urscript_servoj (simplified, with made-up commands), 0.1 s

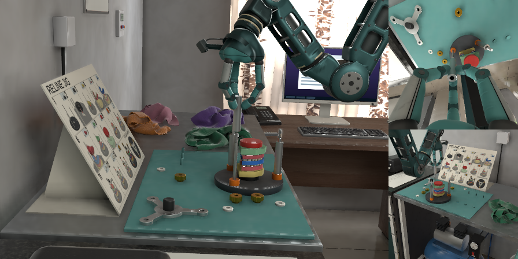R joints -2 15 125 27 -105 154, 452 65 217, 1 1 -100, -72 -69 -2, 11, tips 0 -15 151, 11 6 151, -11 6 151. Torso joints 844. Base. Camera 530 1129 400, 2 -97 -23, -100 -3 3
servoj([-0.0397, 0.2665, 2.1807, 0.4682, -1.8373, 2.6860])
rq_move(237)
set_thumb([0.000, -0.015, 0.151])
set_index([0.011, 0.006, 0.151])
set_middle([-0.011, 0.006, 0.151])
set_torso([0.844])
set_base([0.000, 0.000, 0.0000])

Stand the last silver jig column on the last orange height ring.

servoj([-0.0408, 0.2396, 2.1709, 0.4621, -1.7964, 2.6653])
rq_move(255)
set_thumb([0.000, 0.004, 0.141])
set_index([-0.006, -0.008, 0.139])
set_middle([0.007, -0.009, 0.138])
set_base([0.000, 0.000, -0.0002])
